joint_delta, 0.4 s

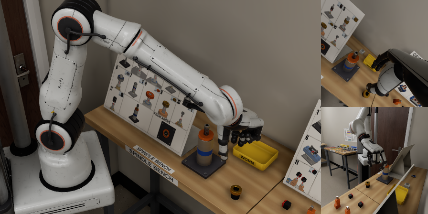R joints 29 8 116 33 58 -112, 553 -120 159, 2 2 -100, 80 59 3, 62, tips 21 25 177, 34 108 179, 9 108 178, -14 57 94, -30 56 85. Torso joints 579. Base. Camera 23 -1036 1078, 25 76 -60, 95 -31 1

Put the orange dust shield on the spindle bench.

R407422577523436591499t500500500i500500500m500499500r500500500l500500499 B500500500
